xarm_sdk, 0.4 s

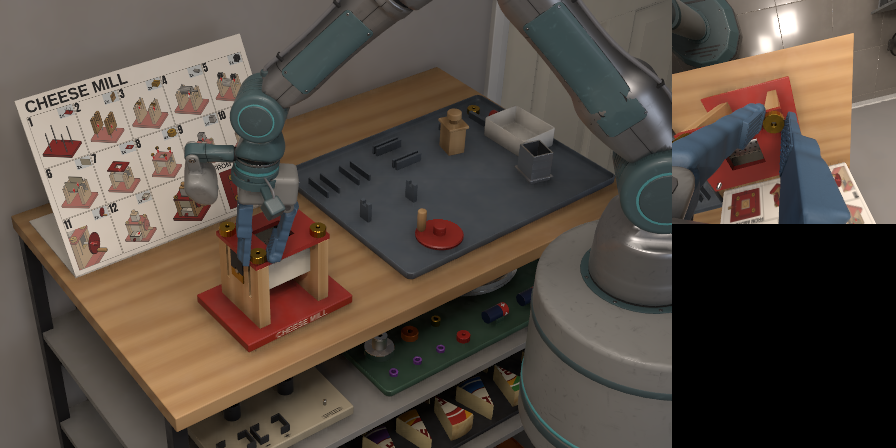R 394 441 153, 5 9 -99, 46 88 10, 25. Base. Camera -759 1073 1165, 67 -46 -59, -56 -83 1
arm.set_servo_cartesian([393.5, 440.7, 153.1, 174.2, 0.0, 152.7])
arm.set_gripper_position(234)
base.move(0.0, 0.0, 0.0)

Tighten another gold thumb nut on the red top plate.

arm.set_servo_cartesian([398.9, 437.1, 153.7, 174.1, 0.0, 123.9])
arm.set_gripper_position(4)
base.move(0.0, -0.2, 0.0)
